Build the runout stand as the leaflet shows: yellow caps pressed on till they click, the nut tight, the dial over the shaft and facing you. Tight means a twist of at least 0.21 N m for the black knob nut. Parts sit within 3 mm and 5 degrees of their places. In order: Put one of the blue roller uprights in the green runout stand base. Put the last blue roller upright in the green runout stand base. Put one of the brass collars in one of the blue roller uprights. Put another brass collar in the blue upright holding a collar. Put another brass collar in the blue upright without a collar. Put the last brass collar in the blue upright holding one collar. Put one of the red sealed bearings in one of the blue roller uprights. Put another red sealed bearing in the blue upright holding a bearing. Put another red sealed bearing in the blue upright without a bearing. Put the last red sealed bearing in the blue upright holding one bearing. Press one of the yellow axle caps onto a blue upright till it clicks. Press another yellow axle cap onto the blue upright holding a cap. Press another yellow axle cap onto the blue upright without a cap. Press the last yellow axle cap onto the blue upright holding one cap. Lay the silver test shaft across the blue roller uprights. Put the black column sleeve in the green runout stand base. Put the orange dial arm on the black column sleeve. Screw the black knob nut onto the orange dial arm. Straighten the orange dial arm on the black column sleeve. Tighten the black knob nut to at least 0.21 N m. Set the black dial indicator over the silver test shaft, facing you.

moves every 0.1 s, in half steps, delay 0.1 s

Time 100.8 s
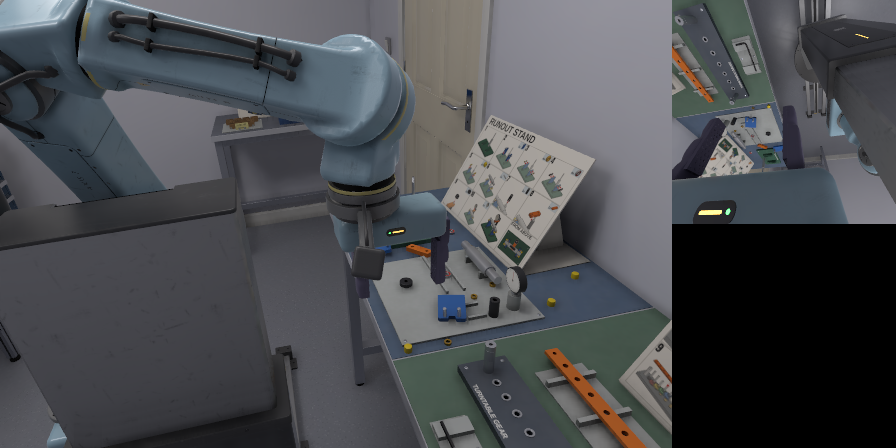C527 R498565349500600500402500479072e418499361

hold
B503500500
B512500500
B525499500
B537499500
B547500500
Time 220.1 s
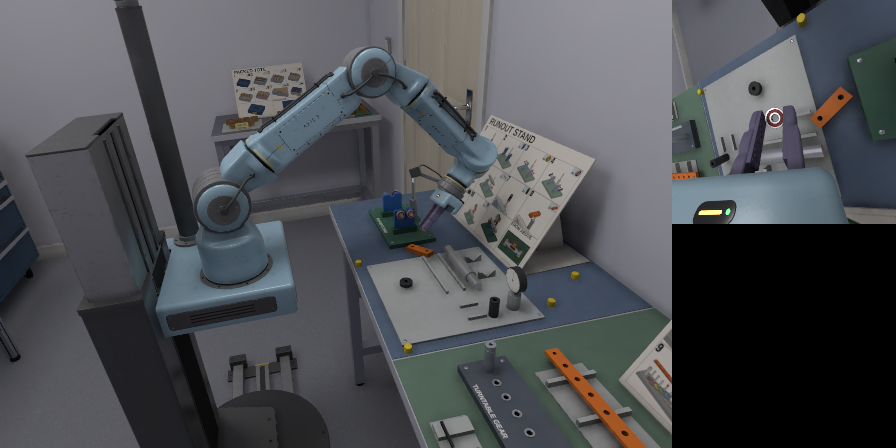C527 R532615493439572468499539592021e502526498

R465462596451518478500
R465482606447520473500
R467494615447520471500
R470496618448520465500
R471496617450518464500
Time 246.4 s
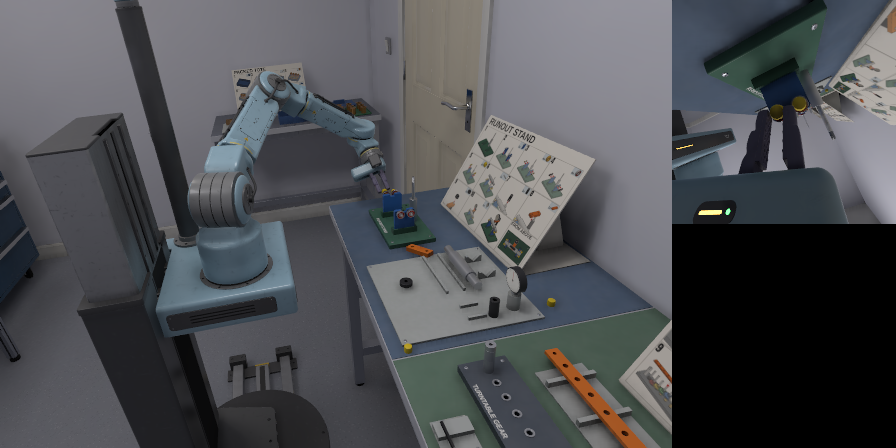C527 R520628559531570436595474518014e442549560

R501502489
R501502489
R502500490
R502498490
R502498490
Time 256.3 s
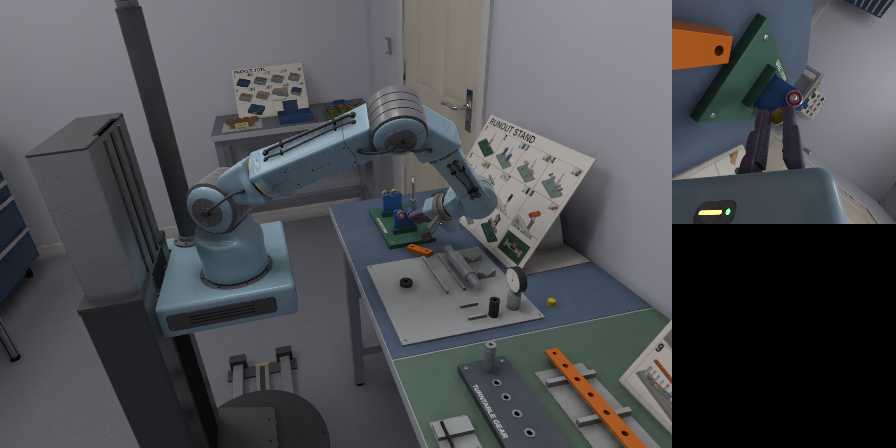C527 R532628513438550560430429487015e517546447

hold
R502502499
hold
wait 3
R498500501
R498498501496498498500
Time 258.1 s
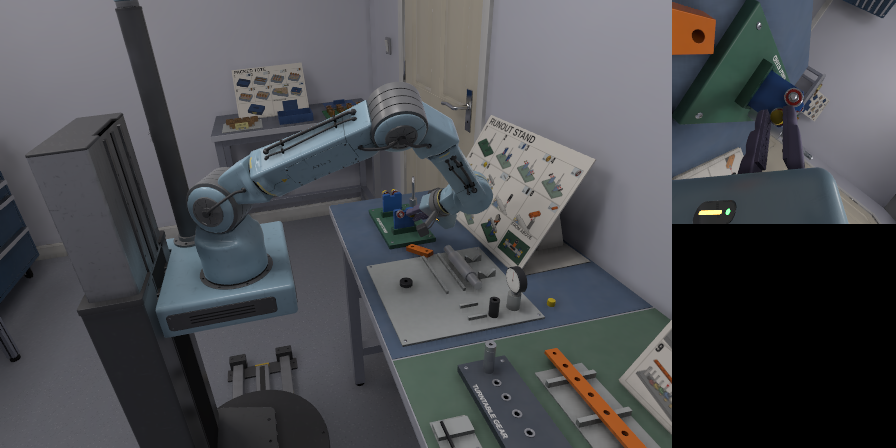C527 R532628517438552559430429489015e517545450

R497500515
hold
hold
R501500504
R502502496
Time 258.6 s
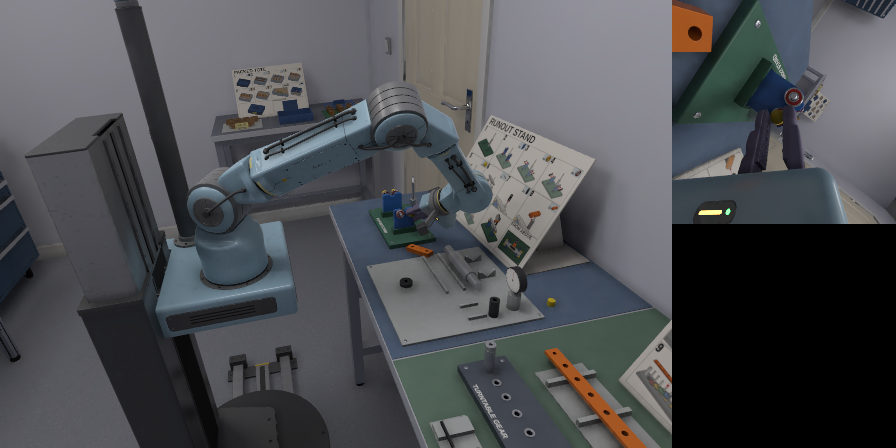C527 R532628517438552558430429489015e517545451

R502502490
R502504490
R501502492
hold
hold
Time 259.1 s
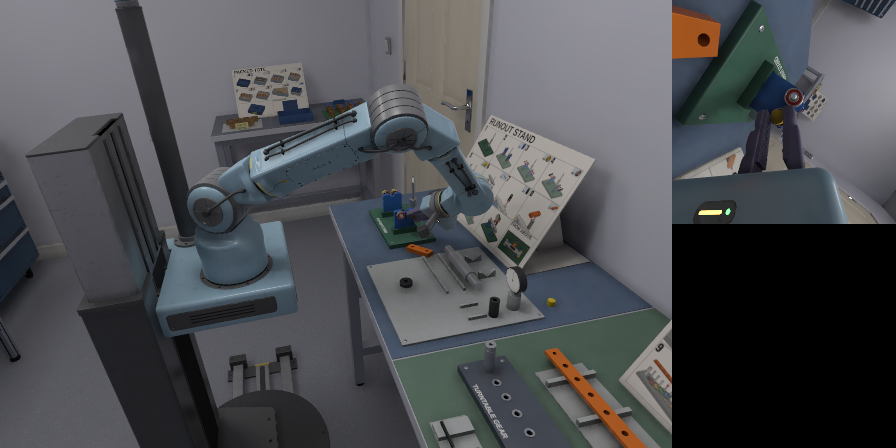C527 R532628516438551559430429488015e517546449

R502500499499500498514
R500500500499500498506
hold
R500498500
R502496499
R507492496
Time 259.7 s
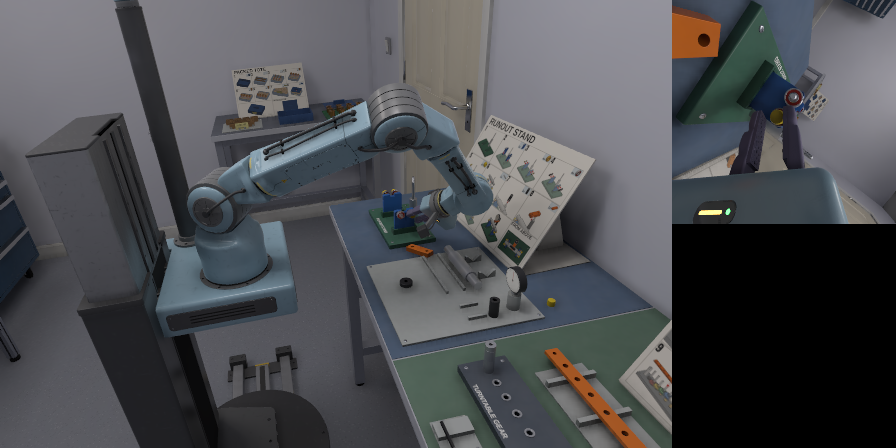C527 R532628516438552559430430488021e517545449

R520482489495498497500
R532474479491496492500
R550472457481492480500
R565476431470490470500
R573484412464486465500
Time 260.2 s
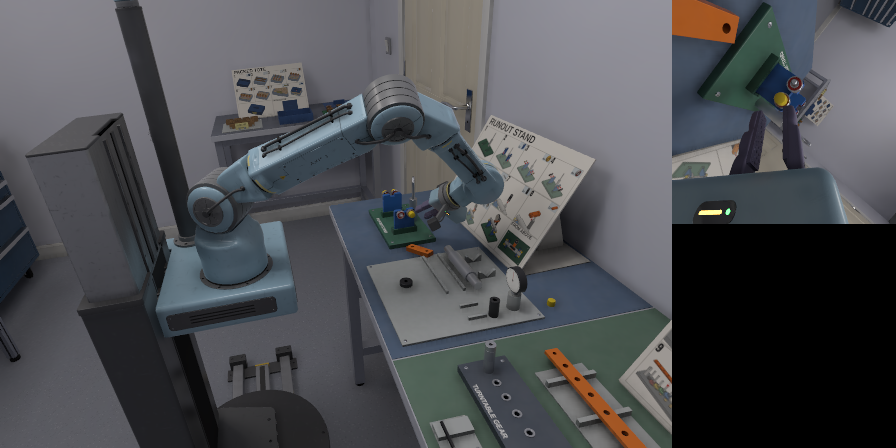C527 R541622509442564550423436493021e514538452

R575494399460484463500
R576500394458482462500
R578500390457482463500
R580502386457482466500
R582502386457480466500
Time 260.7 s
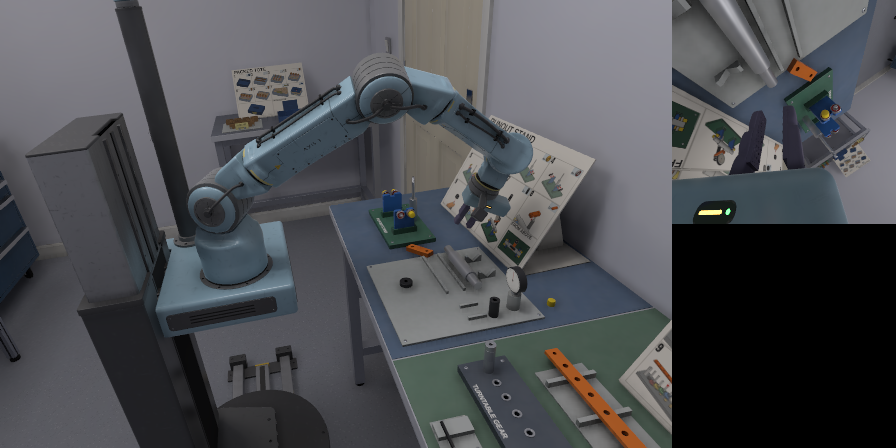C527 R561621481464592514407464499021e511532456

R584502388456480469500
R585502392455480470500
R583504399453480471500
R580508406453480471500
R565530421456482474500
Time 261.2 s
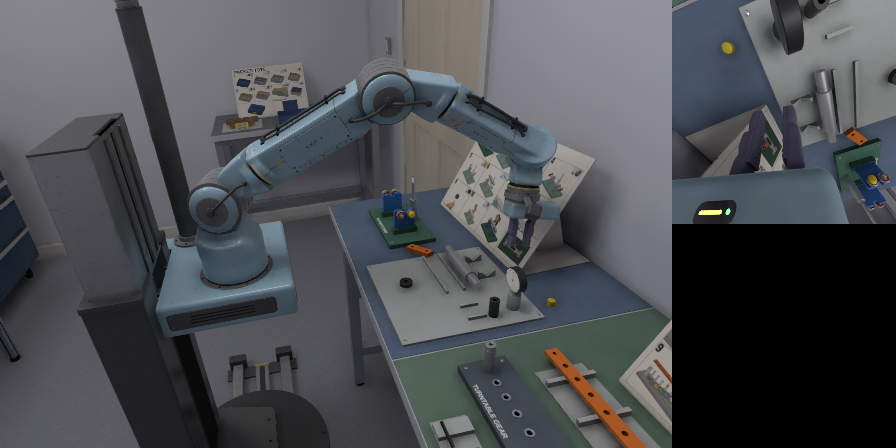C527 R583621452492595470401489491021e515537462

R547552441459484479500
R525568464469488484500
R510572481478492489500
R502554490488494495500
R501530494
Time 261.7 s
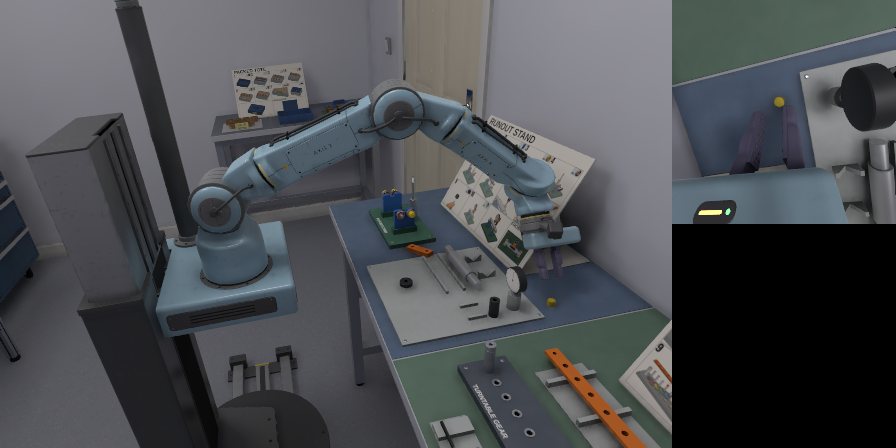C527 R592636440510583445402500482021e520548468

R500512497
R502504499
hold
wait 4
R503504500
R503510500
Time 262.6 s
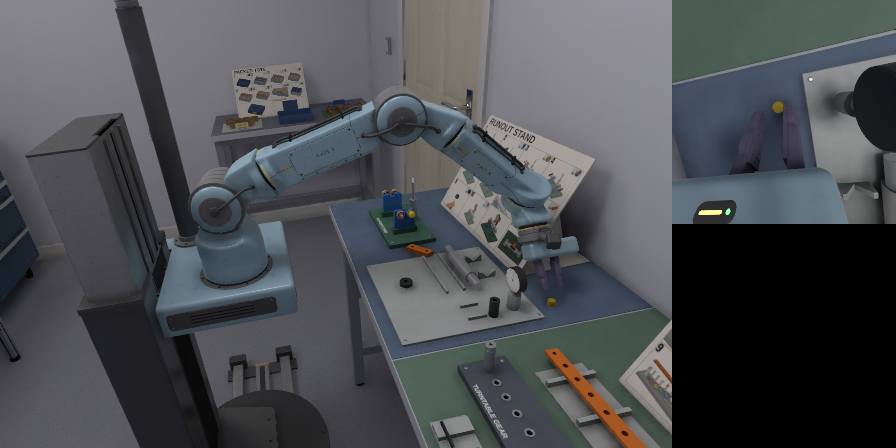C527 R592638440511582444402500481021e520549468

R502520496
R504526492
R502524490
R501520492
R499514493
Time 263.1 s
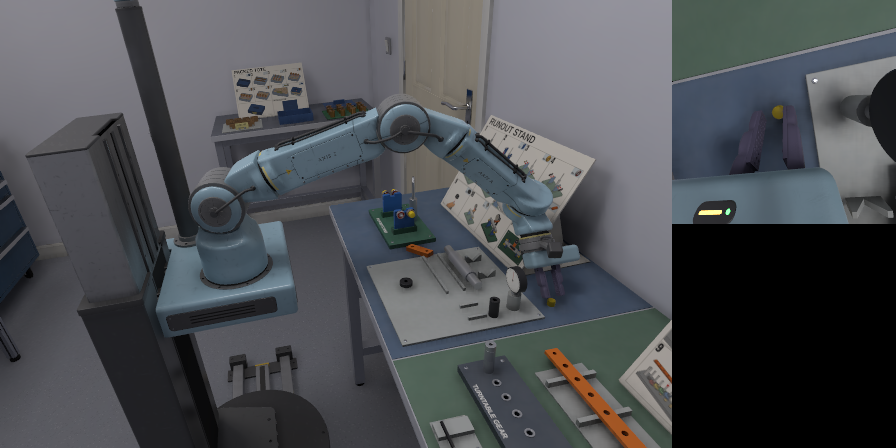C527 R593643438511582444402500481021e522553467

R500510497
hold
hold
R500500500499500498486
hold
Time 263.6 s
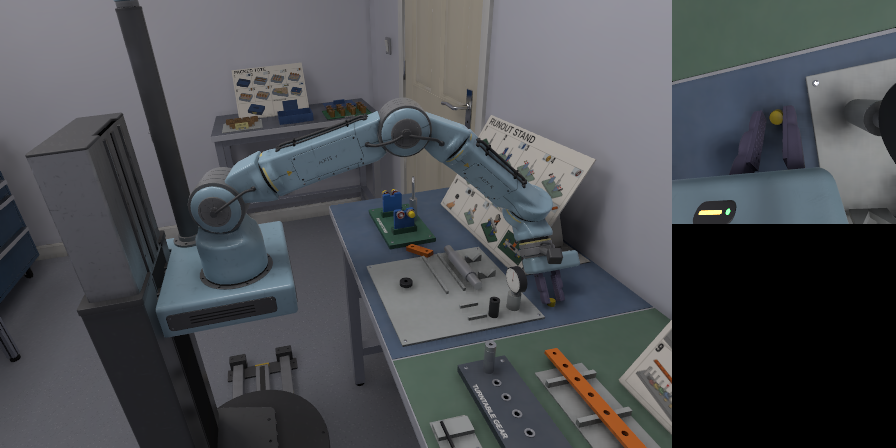C527 R593645438511582444402500481021e522554467

R500500500500500500500
hold
hold
hold
R500496500
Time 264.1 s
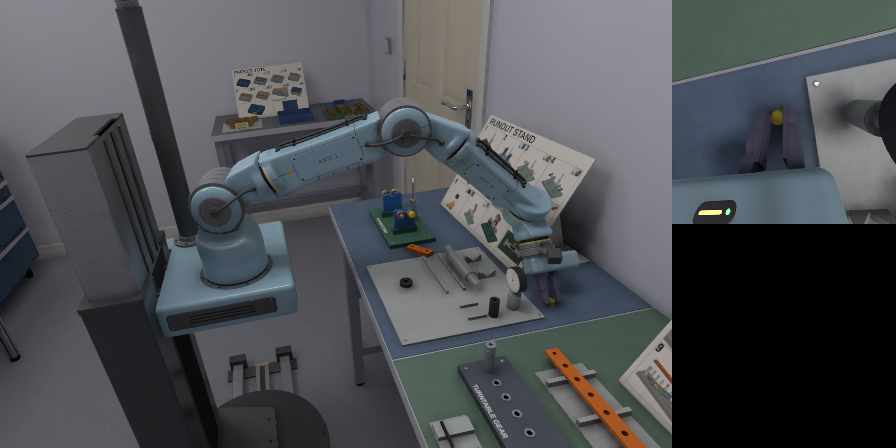C527 R593645438511582444402500481015e522554467

R498488501
R492474506504502502500
R484464515511504504500
R466458538526508510500
R445456563540514517500
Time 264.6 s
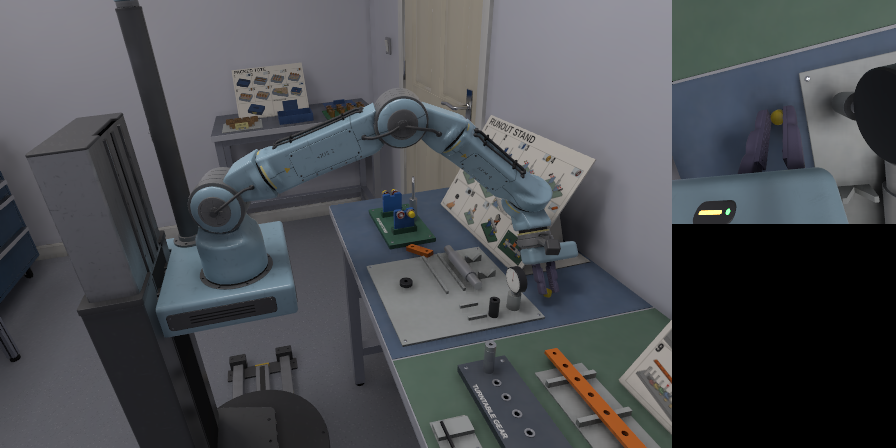C527 R589638442507587451401499484015e519546465

R427462581548518520500
R413472592553520524500
R405484599557522528500
R403494600555522530500
R405498601554522531500
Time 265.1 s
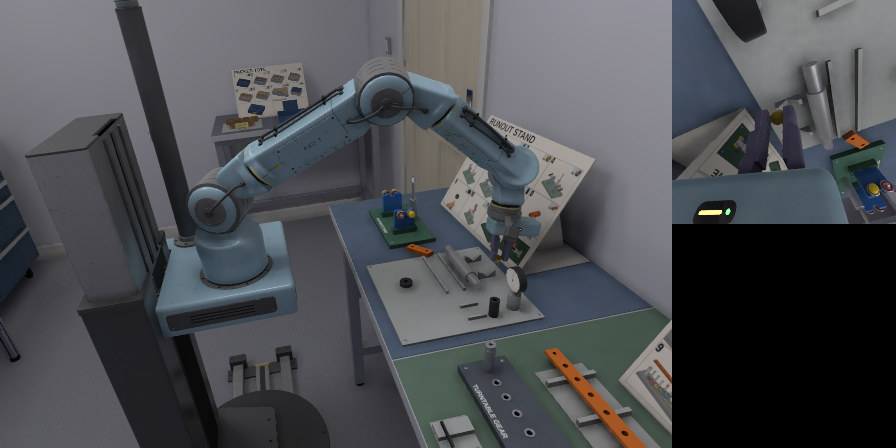C527 R564632469478598503402478498015e512533454

R406494603553522534500
R406492603552520535500
R403492603550520536500
R399492601552520538500
R405494593550518539500e509548438
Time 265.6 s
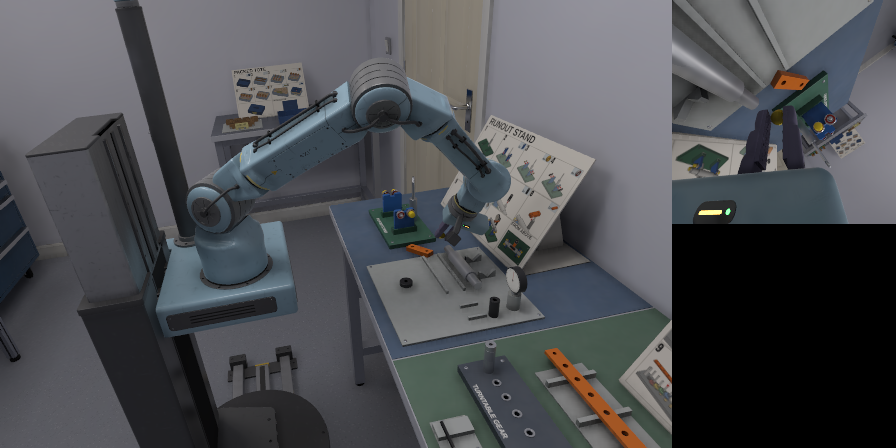C527 R540630494457578546412452499015e510535441

R425494579547516542500
R444492564543516540500
R464494548535512531500
R480496532524506519500
R491502520510502510500
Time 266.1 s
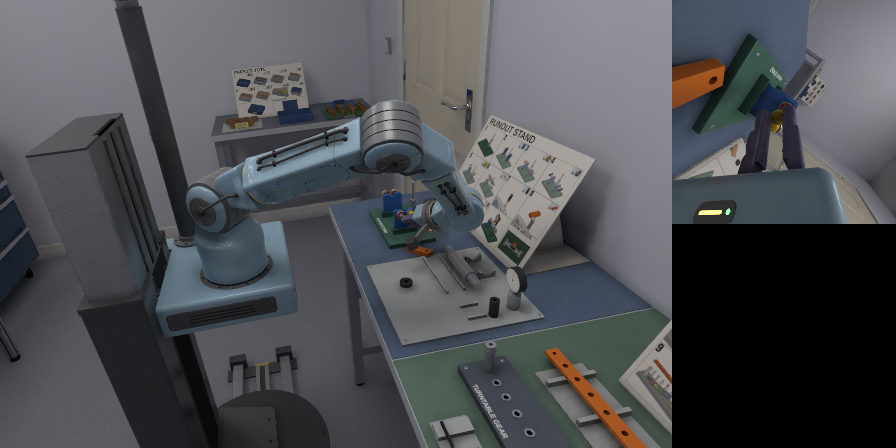C527 R527628510445542572429430487015e513550430

R494504515
R496502508
R498500504
hold
hold
hold
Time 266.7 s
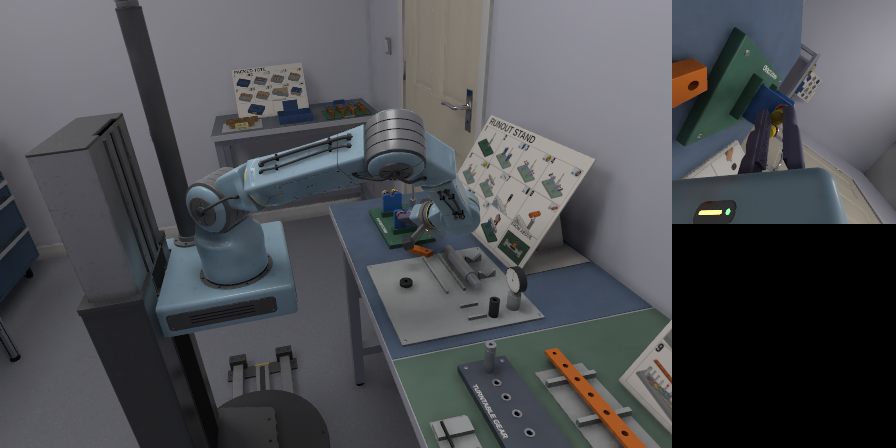C527 R526628512445541573430430487015e514552431

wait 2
R500498497496498501500
R501496494490492498500
R503496487481482495500
R503496485475474495500
R501498494479476496500
R494500505486484499500
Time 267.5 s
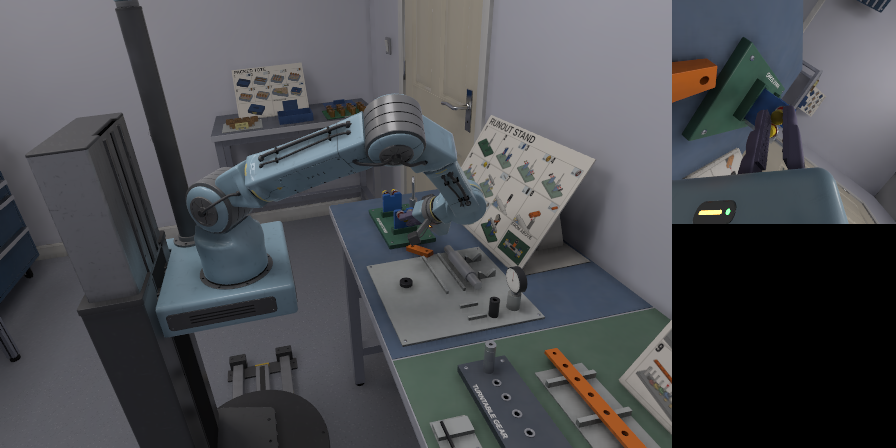C527 R526627509437552558430430487015e515545440

R493502511492492499500
R495502512
R496504508
R498502504
hold
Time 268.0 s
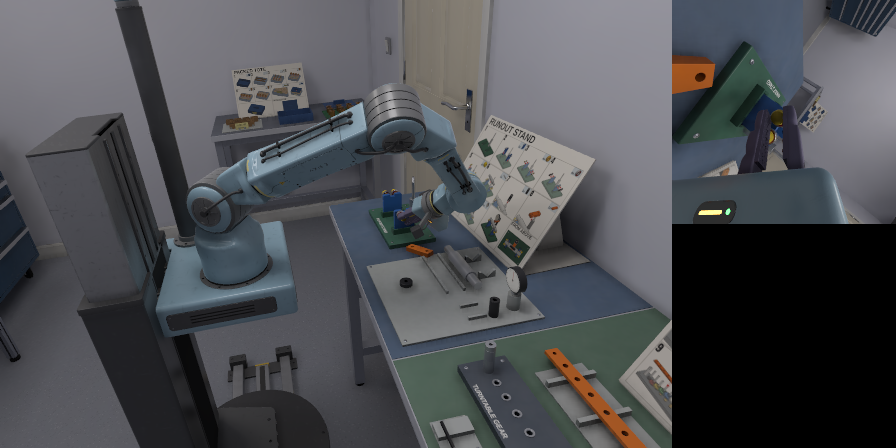C527 R525628511434555552430429487015e515544444

hold
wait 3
R500500500497498500500
R501500502494498499500
R501500504
R499500508
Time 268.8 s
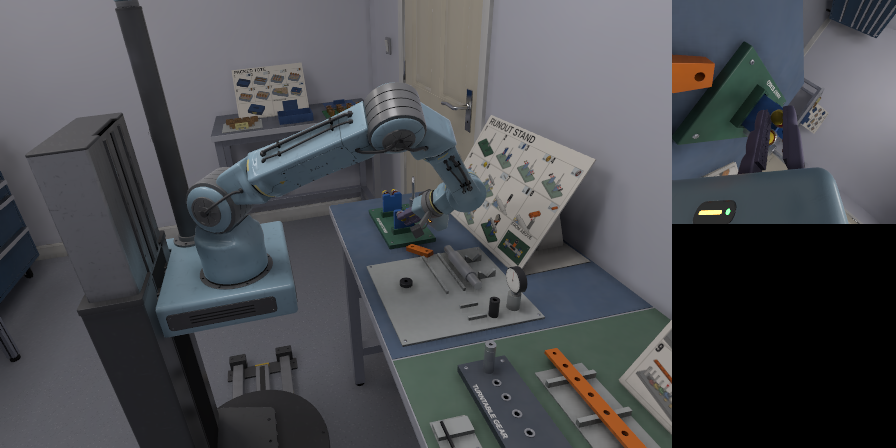C527 R525628512434556550430429488015e515544445

R499500511
R499502511
R499502511
R497502513
R496502514
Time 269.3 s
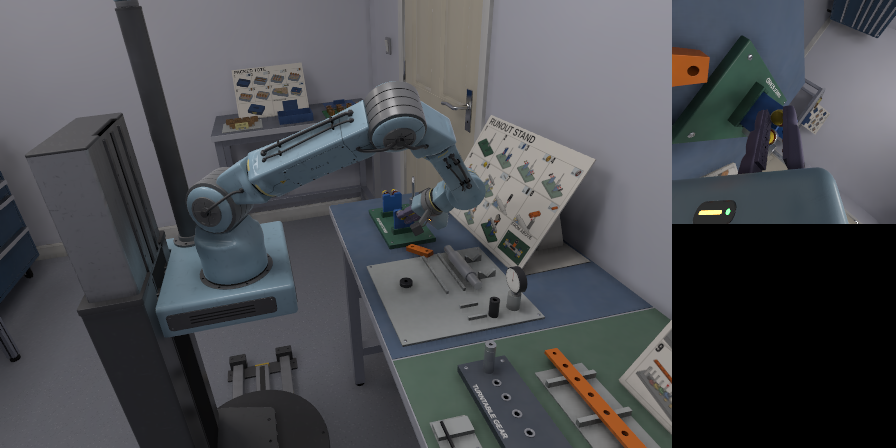C527 R525628514434556550430429488015e516544447

R494504515
R497502515
R495502519
hold
R497502515
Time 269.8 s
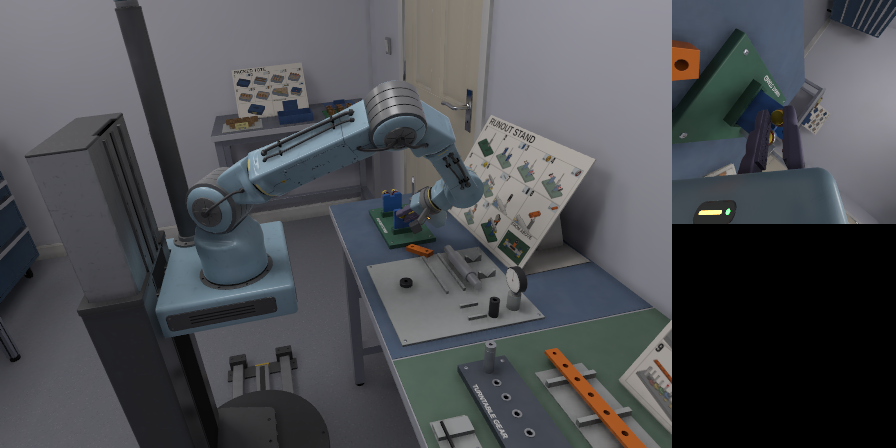C527 R525628516434557549430429489015e516544448

hold
hold
R498502504
R501502494
R501502492
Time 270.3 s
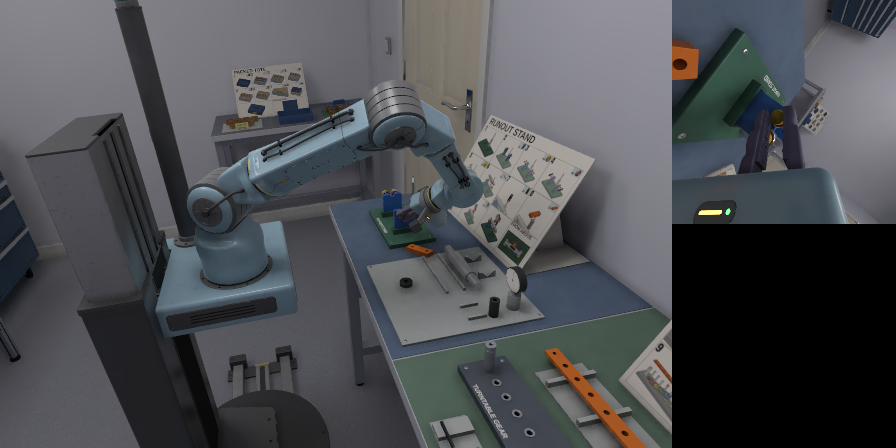C527 R525628515434556550430429488015e516544447

R501502492
R501502492
hold
hold
R500500497497500500515
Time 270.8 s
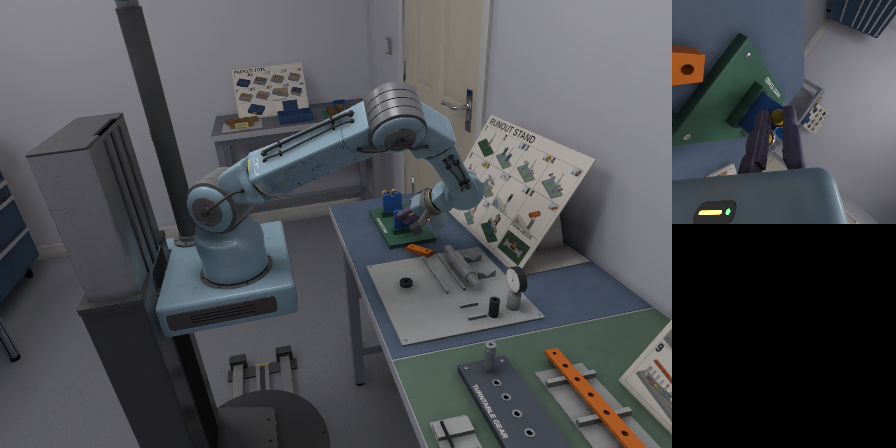C527 R525628515434556550430429488015e516544446

R499500498497500500506
hold
R499498498
R502496496
R506494492
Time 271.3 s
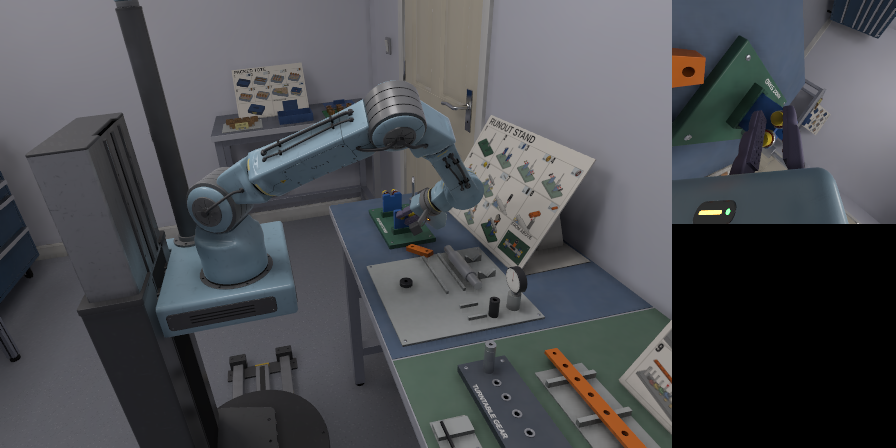C527 R525628514434557549430429489021e516543447

R517490483499500496500
R527488470497498490512
R536494452490494475500
R542504437482492463500
R547508428478488454500
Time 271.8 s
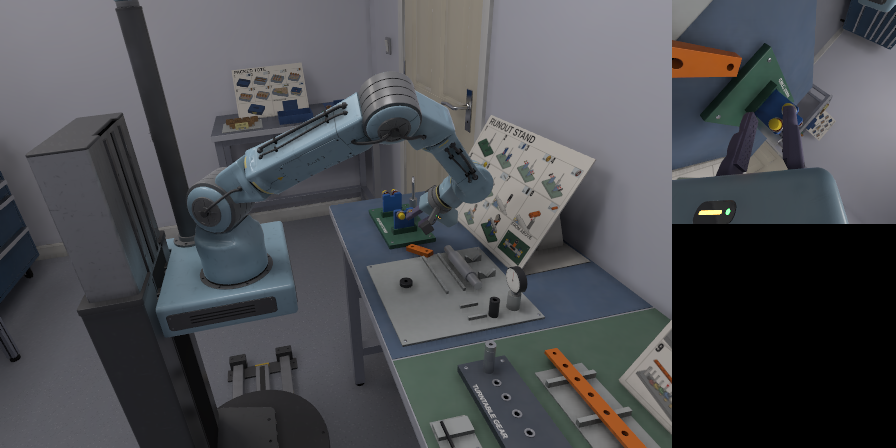C527 R532626504444571543420441491033e512537445

R552510421475486448500
R555510422473484448500
R556510420471484449500
R556510420469482450500
R552510424469482453500
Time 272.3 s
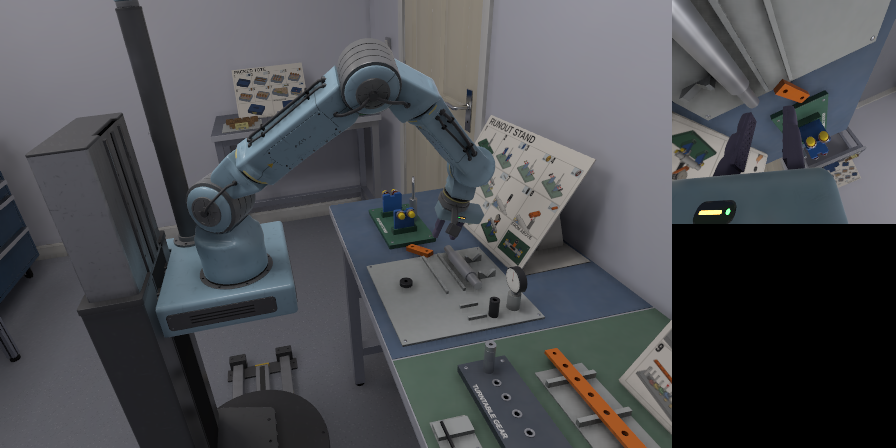C527 R547629482480597515403481487033e504524448

R540512441474486462500
R528516462483490476500
R515518480491494486500
R502518493496498495500
hold
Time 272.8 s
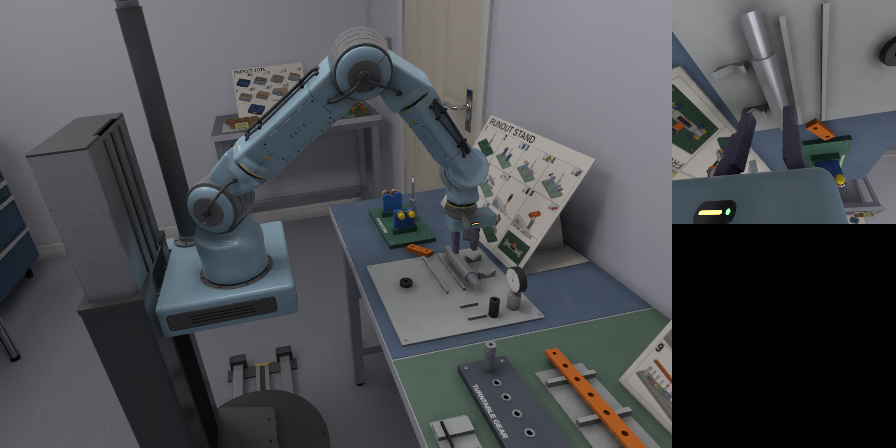C527 R553633473499600501402499481033e503521452

R499504498499500498500
R499502498
hold
hold
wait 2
R500506500
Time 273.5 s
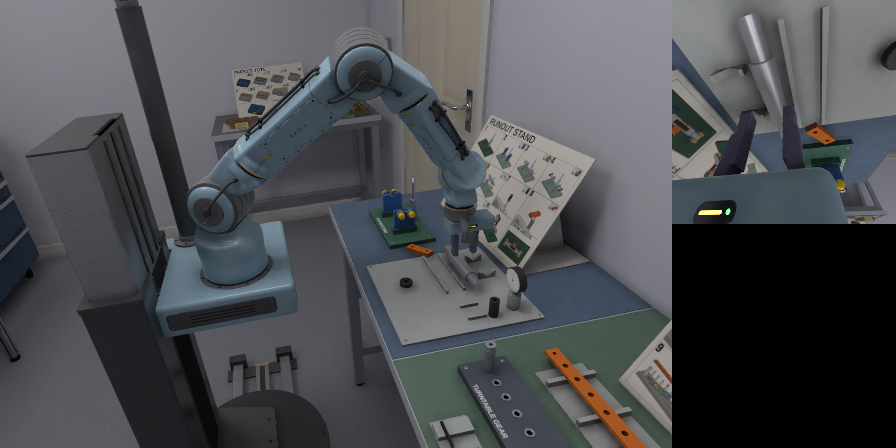C527 R553634473500600500402500481033e503521453

R500516503
R498530504
R498538504
R497536500
R497528500
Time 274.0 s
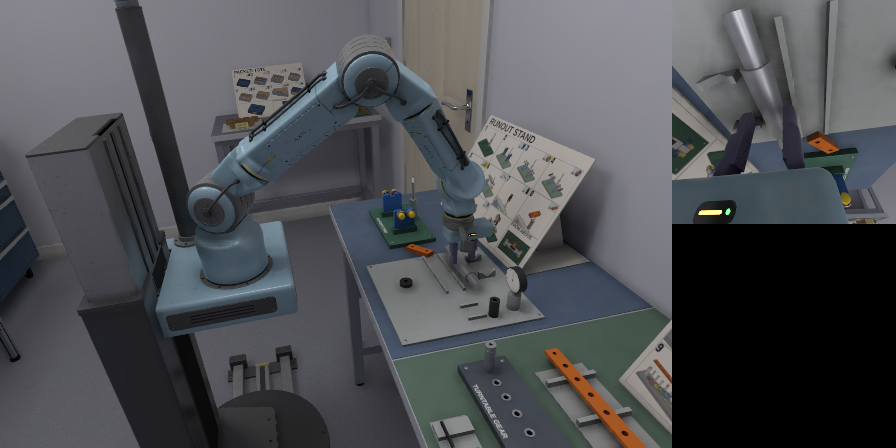C527 R553641473500600500402500481033e507526454

R497518500500502500500
R500510500500502500503
R502504499500500500503
R503502500
R501502502500500500496
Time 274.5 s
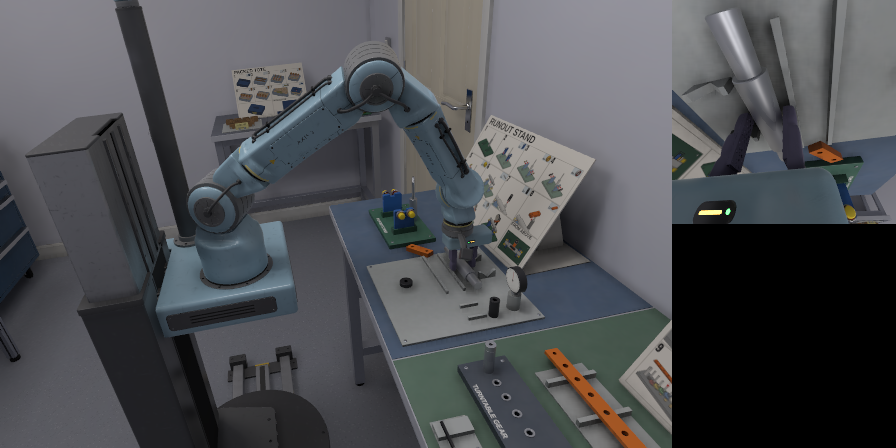C527 R553644473500600500402500481036e508527454

hold
R500500500500500500481
hold
hold
hold
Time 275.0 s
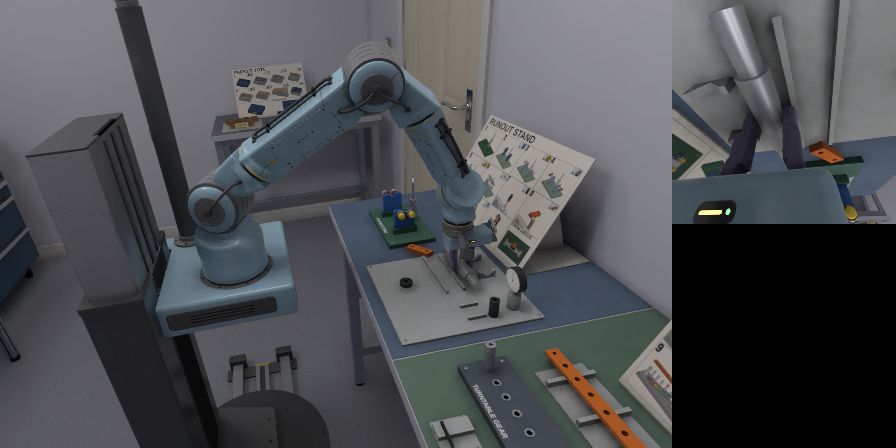C527 R553644473500600500402500481027e508528454

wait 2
R500496500
R500490500
R495474504
R488456507500500497500
R465440521501500494500
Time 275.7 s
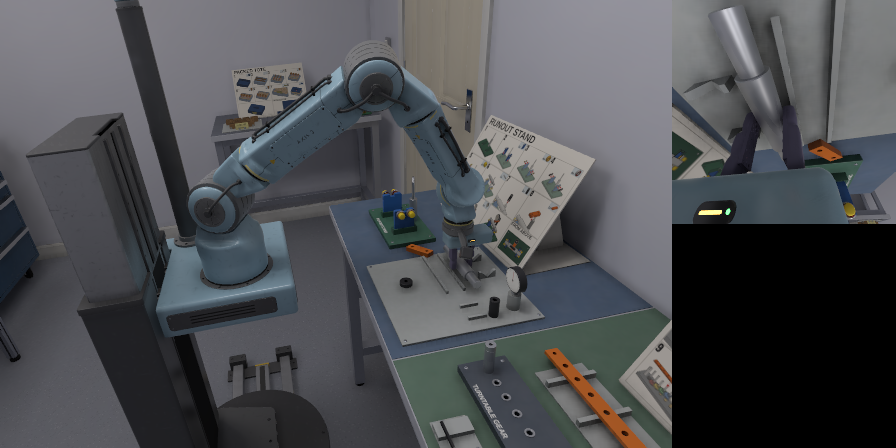C527 R552641474499600500402499481027e505524454

R445428534502500493500
R431422551502500490500
R427428562501500489500
R428446577503500487500
R433464589504500486500
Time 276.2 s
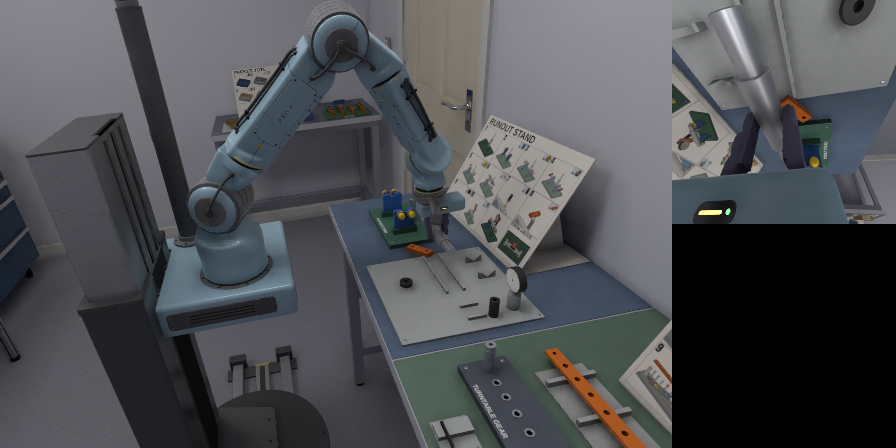C527 R536623486508600501402508481027e488505464

R442484594503500485500
R448496597503500485500e468484578
R454498602503500485500e474492576
R465496599503500485500e474496576
R481494603503500485500e474502578
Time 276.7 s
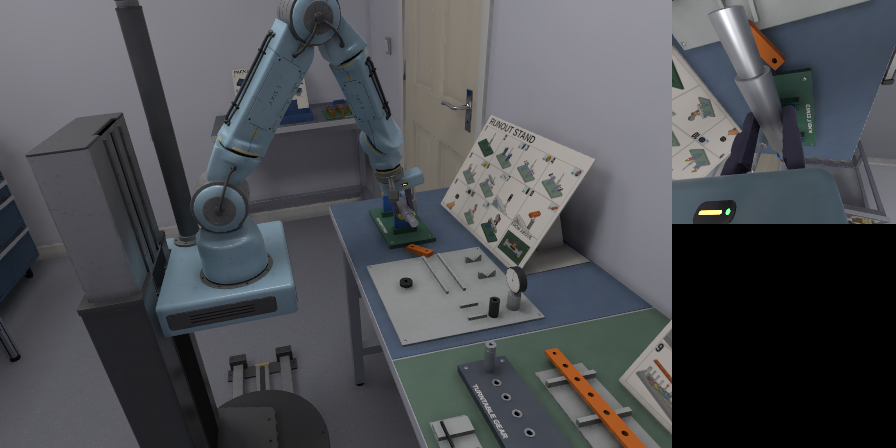C527 R522621512521598504404522482027e479501485

R499492607503500485500e478510577
R512496594503500485500e486516571
R513506567501500489500e493518558
R509512534501500494500
R506512511
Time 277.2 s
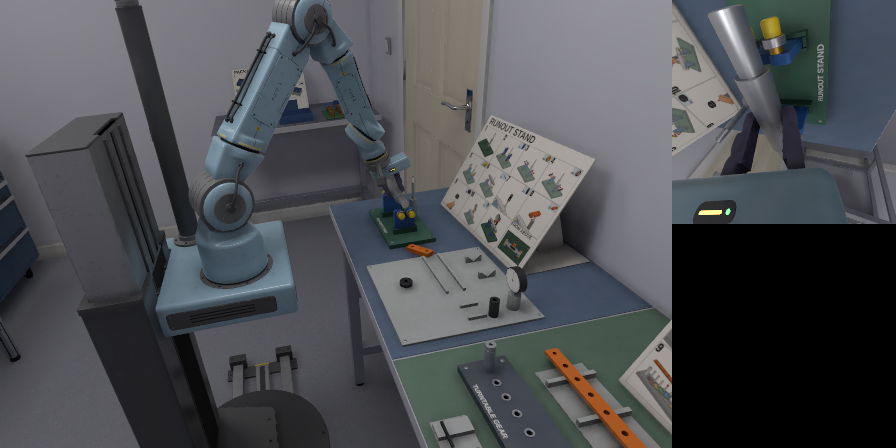C527 R522622535532594506407533482027e476504502

R503508500
hold
R502496499
hold
R500496500
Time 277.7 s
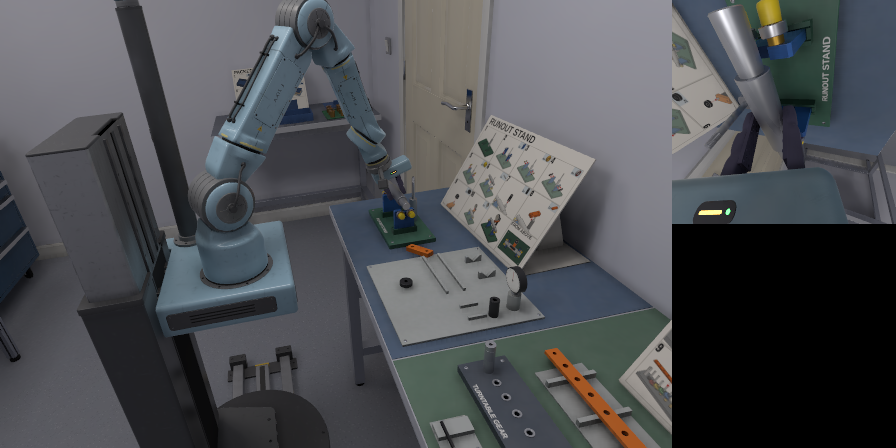C527 R523624536533594506407533482027e477505503

R499498498502500499500
hold
R500496500
hold
hold
